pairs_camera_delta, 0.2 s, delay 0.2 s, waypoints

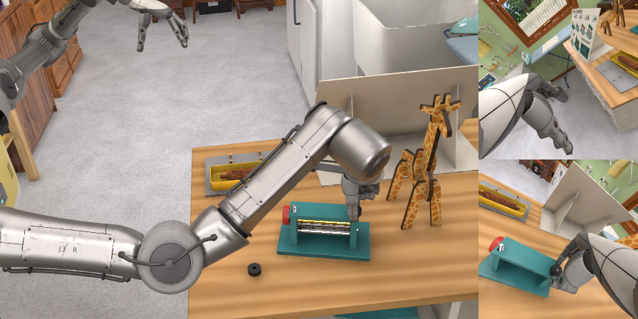R 228 98 996, 7 83 55, 35 -53 77, 14, tips 16 32 134, 17 76 135, 7 47 78, -11 44 69. L -214 -317 1402, 8 83 55, -98 16 -10, 104, tips 9 10 133, 25 -112 135, 6 -113 135, -11 -113 131. Camera 758, -8 -83 -55

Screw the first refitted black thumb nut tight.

R: position x=+0 y=+0 z=+0 rotation rx=+0.3 ry=+0.2 rz=+0.1 grip=-14 thumb thumb_x=+1 thumb_y=+14 thumb_z=-3 index index_x=+1 index_y=-9 index_z=-2 middle middle_x=+0 middle_y=+0 middle_z=-3 ring ring_x=+0 ring_y=+0 ring_z=-3 | L: position x=+0 y=+0 z=+0 rotation rx=+0.1 ry=+0.0 rz=-0.1
